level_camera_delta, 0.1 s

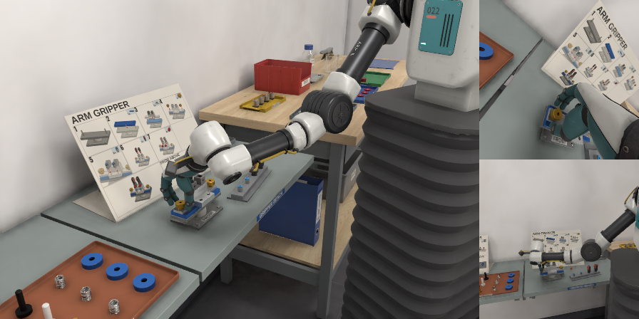R -153 516 899, 2 99 10, -79 -4 62, 34, tips 14 22 124, 24 71 125, 6 71 125, -9 40 63, -21 39 58. Base. Camera 591, 0 41 91, 100 1 0

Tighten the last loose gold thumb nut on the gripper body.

R500500501500475497499t501500501i500500500m501500501r500500501l500500502 B500500500
